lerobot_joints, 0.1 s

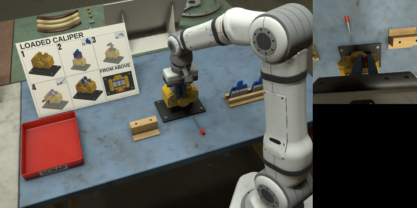R joints 31 14 112 0 54 15, 450 -237 945, 0 -1 -100, 72 69 0, 12. Torso joints 405. Base. Camera 162 482 1661, 34 -63 -70, -90 -44 -4
{"j1.pos": 31.2, "j2.pos": 13.7, "j3.pos": 112.2, "j4.pos": -0.2, "j5.pos": 53.7, "j6.pos": 14.9, "grip.pos": 11, "t1.pos": 405.0, "forward.pos": 0.0, "left.pos": 0.0, "turn_left.pos": 0.0}

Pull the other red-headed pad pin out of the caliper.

{"j1.pos": 30.1, "j2.pos": 9.4, "j3.pos": 117.9, "j4.pos": 0.0, "j5.pos": 52.7, "j6.pos": 15.9, "grip.pos": 0, "t1.pos": 405.0, "forward.pos": -0.1, "left.pos": 0.0, "turn_left.pos": 0.0}
